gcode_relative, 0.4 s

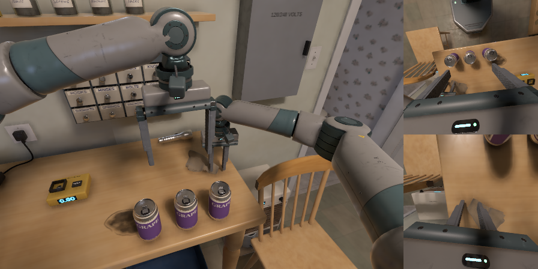R 690 -268 905, 0 0 -100, 17 98 0, 40. L 514 -94 1155, 0 0 -100, 0 100 0, 128. Camera 142 -29 1458, 79 -25 -56, -30 -95 0

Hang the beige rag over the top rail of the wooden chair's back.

T1 G91 G1 X-1.1 Y0.0 Z0.4 A0.1 B0.1 C-1.0 S24.6
